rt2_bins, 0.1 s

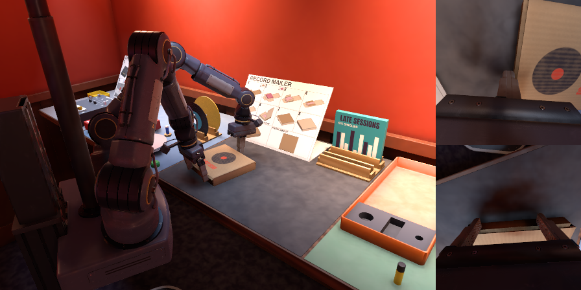R 337 109 27, 17 3 -98, -17 99 0, 104. L 552 174 30, -13 -3 -99, -98 -16 13, 0. Base. Camera 27 -864 623, 34 83 -43, 91 -41 -6

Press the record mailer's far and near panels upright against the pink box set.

0 129 129 128 128 128 128 14 127 128 128 129 129 128 255 128 128 128
